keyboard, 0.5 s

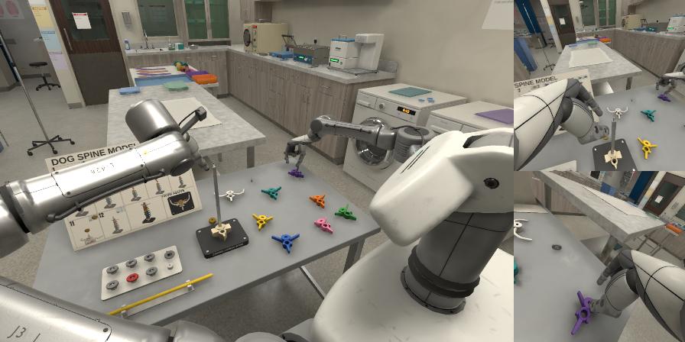R 163 572 1034, -15 98 -14, -79 -3 62, 20, tips 14 25 134, 17 76 135, 7 47 80, -11 44 72. L -149 337 610, 42 87 27, 49 3 -87, 12, tips 15 -31 134, 16 -70 136, 7 -47 81, -11 -43 71. Base. Camera 1394, 0 51 86, 100 0 0

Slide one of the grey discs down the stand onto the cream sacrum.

R> a74 r5 s33 k8 e22 j12 z3 L> a117 r4 s43 k4 e17 j8 z9 thumb 1 2 0 index 1 -1 0
